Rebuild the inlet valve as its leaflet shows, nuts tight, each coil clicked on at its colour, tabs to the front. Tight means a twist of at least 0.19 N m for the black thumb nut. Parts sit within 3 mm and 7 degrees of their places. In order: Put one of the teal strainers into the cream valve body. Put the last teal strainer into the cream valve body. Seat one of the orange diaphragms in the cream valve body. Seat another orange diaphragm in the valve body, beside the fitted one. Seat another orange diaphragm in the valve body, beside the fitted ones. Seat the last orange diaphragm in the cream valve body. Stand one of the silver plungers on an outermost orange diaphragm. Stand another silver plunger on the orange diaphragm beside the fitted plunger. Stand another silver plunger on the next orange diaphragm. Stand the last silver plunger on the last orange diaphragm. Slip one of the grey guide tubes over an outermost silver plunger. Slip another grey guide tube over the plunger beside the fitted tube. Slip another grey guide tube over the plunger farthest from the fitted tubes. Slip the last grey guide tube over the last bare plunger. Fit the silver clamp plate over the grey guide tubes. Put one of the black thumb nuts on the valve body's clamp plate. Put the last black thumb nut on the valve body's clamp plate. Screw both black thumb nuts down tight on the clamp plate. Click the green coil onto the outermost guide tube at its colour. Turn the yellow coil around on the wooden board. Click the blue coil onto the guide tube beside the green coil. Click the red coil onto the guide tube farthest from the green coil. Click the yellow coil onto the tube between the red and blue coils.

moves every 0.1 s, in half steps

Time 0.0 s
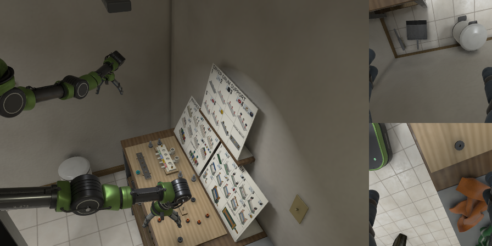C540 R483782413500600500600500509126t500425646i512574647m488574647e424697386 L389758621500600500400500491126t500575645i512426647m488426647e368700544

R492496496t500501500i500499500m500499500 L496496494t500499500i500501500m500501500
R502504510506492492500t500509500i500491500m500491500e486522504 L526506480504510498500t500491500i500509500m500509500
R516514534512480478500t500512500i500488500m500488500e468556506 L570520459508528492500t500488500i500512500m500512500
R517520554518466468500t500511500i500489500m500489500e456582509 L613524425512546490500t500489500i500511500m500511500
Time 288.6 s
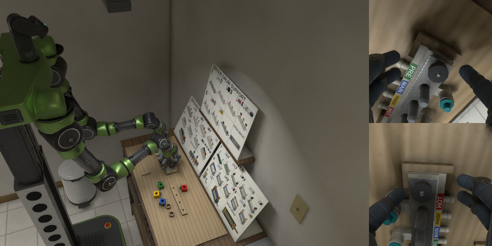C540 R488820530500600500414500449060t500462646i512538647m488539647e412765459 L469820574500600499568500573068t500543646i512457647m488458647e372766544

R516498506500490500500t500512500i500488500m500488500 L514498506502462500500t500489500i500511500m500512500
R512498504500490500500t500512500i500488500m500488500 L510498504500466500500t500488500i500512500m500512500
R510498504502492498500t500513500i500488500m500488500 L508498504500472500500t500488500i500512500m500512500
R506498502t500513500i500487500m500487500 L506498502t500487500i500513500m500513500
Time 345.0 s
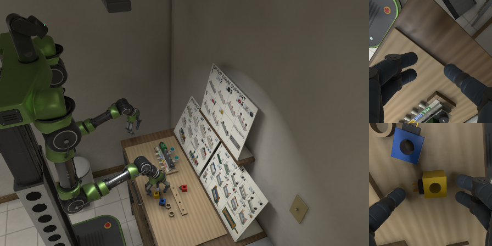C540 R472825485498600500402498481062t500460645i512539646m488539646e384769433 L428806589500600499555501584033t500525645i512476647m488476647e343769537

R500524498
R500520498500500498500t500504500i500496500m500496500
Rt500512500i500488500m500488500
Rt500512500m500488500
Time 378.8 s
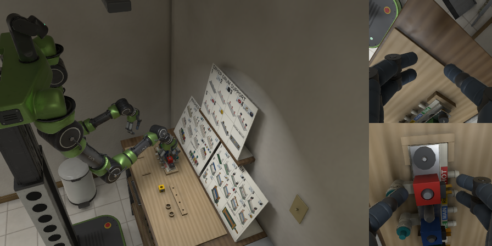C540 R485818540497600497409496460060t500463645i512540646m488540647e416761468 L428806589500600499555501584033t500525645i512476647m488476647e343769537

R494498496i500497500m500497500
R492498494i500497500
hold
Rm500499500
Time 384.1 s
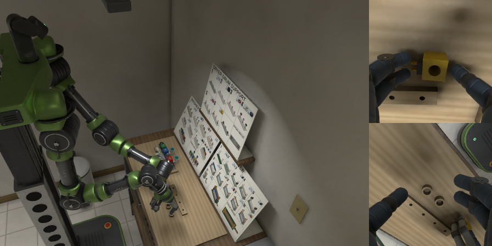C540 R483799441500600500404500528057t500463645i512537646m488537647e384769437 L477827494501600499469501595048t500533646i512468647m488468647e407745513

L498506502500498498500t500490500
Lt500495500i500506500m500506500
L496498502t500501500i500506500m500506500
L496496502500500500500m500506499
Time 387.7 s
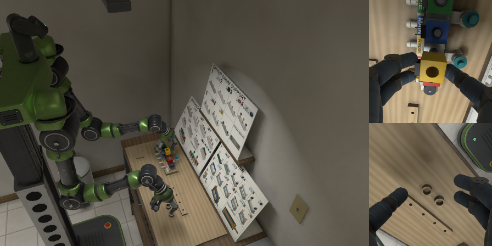C540 R483799441500600500404500528057t500463645i512537646m488537647e384769437 L481808548498600499593502538031t500524645i512476646m488476646e380764540

hold
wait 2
L498500500500498500500
L500502500500498502500
L500502502500496502500
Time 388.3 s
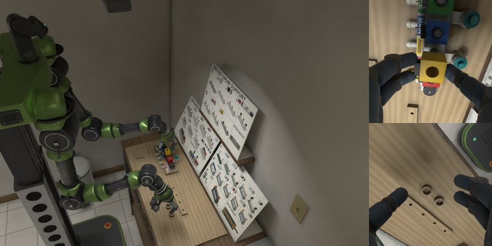C540 R483799441500600500404500528057t500463645i512537646m488537647e384769437 L482809548497600499592503539031t500524645i512476646m488476646e381764540

L502500502500496502500
L500500502
L498502500m500515495
L498508500
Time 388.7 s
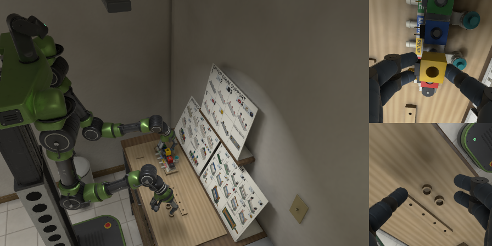C540 R483799441500600500404500528057t500463645i512537646m488537647e384769437 L482809548497600499592503540031t500524645i512476646m488476646e382764540

L498516500
L498526502
L496532502
L496530502
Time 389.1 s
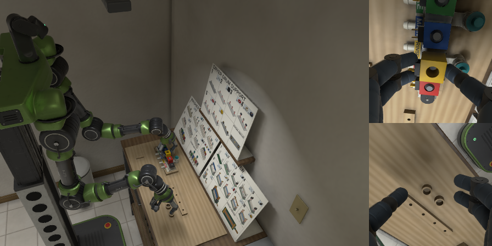C540 R483799441500600500404500528057t500463645i512537646m488537647e384769437 L482814548497600499592504540031t500524645i512476646m488476646e381764540

L498524500
L498514500t500483494m500513497
L498510500t500484495m500512497
L498506500i500512497m500512497
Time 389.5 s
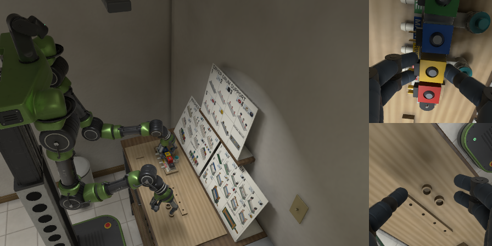C540 R483799441500600500404500528057t500463645i512537646m488537647e384769437 L482817548497600499592503540029t500522644i512477646m488476646e381764540

L498506500t500485495i500512496
L498506500t500485495i500512496
L498508500t500485495m500512496
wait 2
L496502500t500483494i500514496m500515496
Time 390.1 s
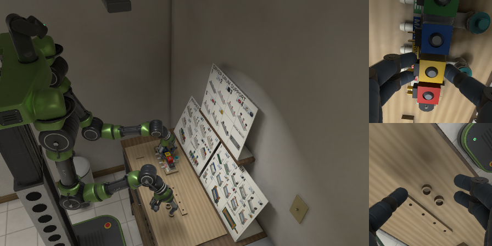C540 R483799441500600500404500528057t500463645i512537646m488537647e384769437 L482817548497600499592503540031t500523644i512475646m488475646e381764540

L496498500t500482494i500515496m500516496
L496494500
L498492500
L498492500
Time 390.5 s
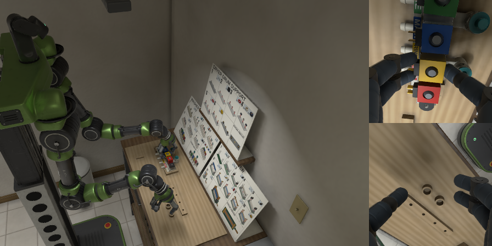C540 R483799441500600500404500528057t500463645i512537646m488537647e384769437 L482817548497600499592503540030t500523645i512476646m488475646e381764540

hold
hold
L498496500t500483494m500515496
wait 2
L498490500
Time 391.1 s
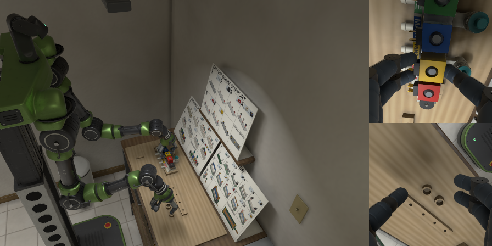C540 R483799441500600500404500528057t500463645i512537646m488537647e384769437 L482816548497600499592503540031t500523645i512476646m488475646e381764540

L498484500500502500500
L498478500
L498478500498504500500
L498484500i500511497m500513497
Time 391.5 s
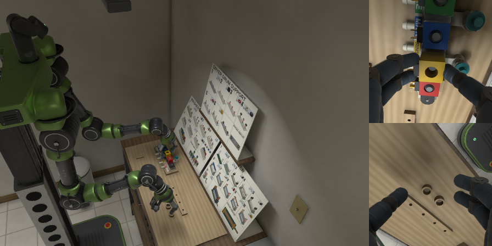C540 R483799441500600500404500528057t500463645i512537646m488537647e384769437 L482813548497600499592503539027t500521644i512479646m488476646e381764540

L498492500t500487496i500508498m500512497
L498506500t500488497i500507498m500511497
L498514500t500490497i500507498m500511497
L498520500t500490497i500506498m500510497
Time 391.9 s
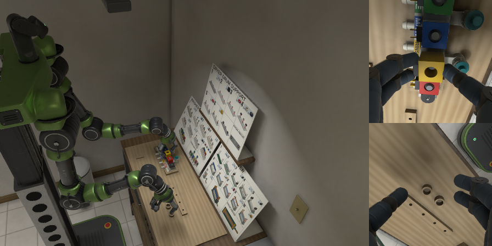C540 R483799441500600500404500528057t500463645i512537646m488537647e384769437 L482814548497600498592504538029t500522645i512478646m488474647e381764541

L496520500t500491497i500505498
L496518498m500510497
L496512498i500504499
L498508498t500490497i500504499
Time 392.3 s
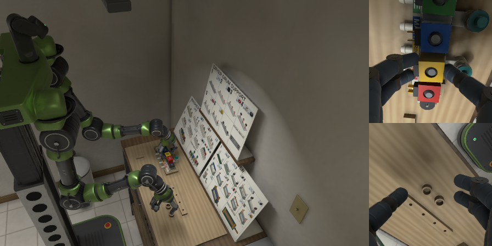C540 R483799441500600500404500528057t500463645i512537646m488537647e384769437 L482817548497600498592504538029t500522645i512478646m488474647e381764541

L498508498t500488497i500505499m500511497
L498508498t500488496
L498510498i500506499m500512497
hold
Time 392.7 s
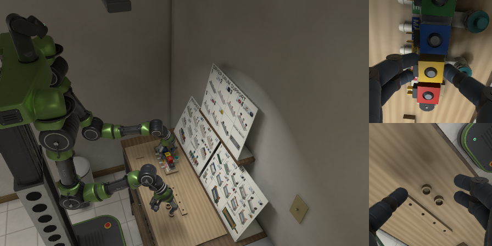C540 R483799441500600500404500528057t500463645i512537646m488537647e384769437 L482817549497600498592504538029t500522644i512478646m488474646e381764541

L498508498
L498502498t500488496i500507498
L498496496m500513497
L496492496
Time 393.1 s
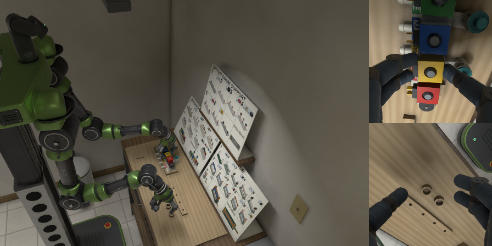C540 R483799441500600500404500528057t500463645i512537646m488537647e384769437 L482817549496600498592504538029t500522644i512478646m488474647e382764541

L496490496
hold
hold
hold
L498496496
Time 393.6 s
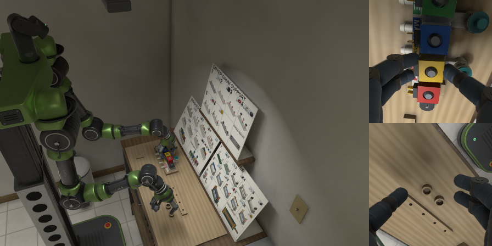C540 R483799441500600500404500528057t500463645i512537646m488537647e384769437 L482817549496600498592504538029t500522645i512479646m488474647e381764541

L498498496t500491497i500504499m500509498
Lt500497499i500501499m500503499
Lt500501500i500499500m500499500
L500498498t500502500i500497500m500497500
Lt500503500i500496500m500496500
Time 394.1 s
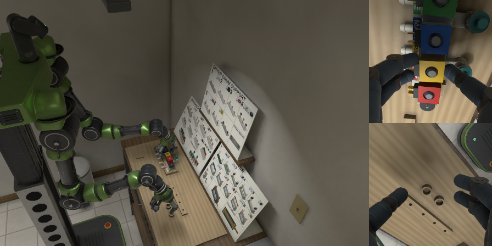C540 R483799441500600500404500528057t500463645i512537646m488537647e384769437 L482817548497600498592504538032t500525645i512478646m488473647e381764541

Lt500504500i500495500m500495500
Lt500511500i500485500m500487500
L498498498i500484500m500486500
Lt500508501i500486500m500486500
